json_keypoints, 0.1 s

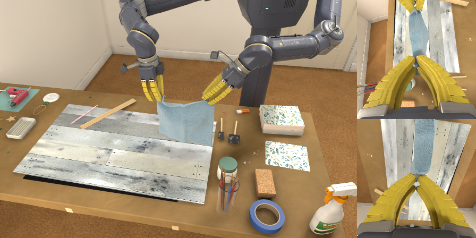R 484 -611 992, 4 12 -99, 94 -34 0, 1. L 543 -433 1010, -3 -66 -75, -95 26 -19, 1. Camera 1334 -637 1607, -76 10 -65, 14 99 -1
{"right": {"points": [479.6, -624.9, 1111.5, 474.5, -607.0, 992.5, 494.1, -614.0, 992.4]}, "left": {"points": [547.0, -353.2, 1099.8, 533.5, -430.1, 1008.1, 553.1, -435.5, 1012.1]}}

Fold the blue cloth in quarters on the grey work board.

{"right": {"points": [475.7, -623.8, 1086.7, 470.7, -605.9, 967.7, 489.8, -612.7, 967.6]}, "left": {"points": [543.3, -352.5, 1073.1, 529.3, -428.8, 981.0, 548.5, -434.2, 984.8]}}
